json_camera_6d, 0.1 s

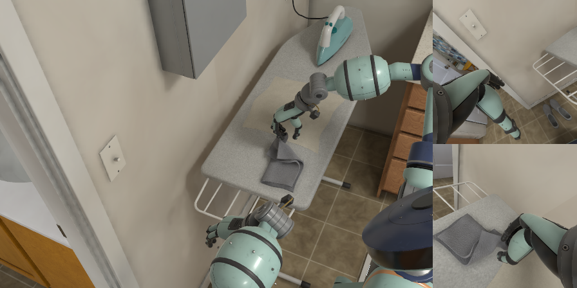R 231 -27 1533, 20 69 70, -94 -5 33, 25, tips 15 27 124, 21 67 125, 4 68 125, -13 67 122. L 50 247 1175, 8 67 74, 89 29 -36, 96, tips 15 12 123, 21 -106 124, 4 -106 125, -13 -107 122. Camera 2097, -8 -67 -74
{"right": {"position": [0.231, -0.027, 1.533], "rotation": [-0.263, 0.725, -0.637, -0.943, -0.053, 0.328], "gripper": 0.025, "thumb": [0.015, 0.027, 0.124], "index": [0.021, 0.067, 0.125], "middle": [0.004, 0.068, 0.125], "ring": [-0.013, 0.067, 0.122]}, "left": {"position": [0.050, 0.247, 1.175], "rotation": [0.455, -0.682, 0.572, 0.887, 0.288, -0.362], "gripper": 0.096, "thumb": [0.015, 0.012, 0.123], "index": [0.021, -0.106, 0.124], "middle": [0.004, -0.106, 0.125], "ring": [-0.013, -0.107, 0.122]}}

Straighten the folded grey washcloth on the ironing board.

{"right": {"position": [0.233, -0.027, 1.541], "rotation": [-0.412, 0.698, -0.586, -0.885, -0.153, 0.440], "gripper": 0.025, "thumb": [0.015, 0.026, 0.125], "index": [0.021, 0.067, 0.126], "middle": [0.004, 0.067, 0.125], "ring": [-0.013, 0.067, 0.122]}, "left": {"position": [0.050, 0.247, 1.175], "rotation": [0.455, -0.683, 0.572, 0.887, 0.288, -0.361], "gripper": 0.096, "thumb": [0.015, 0.012, 0.123], "index": [0.021, -0.106, 0.124], "middle": [0.004, -0.106, 0.125], "ring": [-0.013, -0.107, 0.122]}}
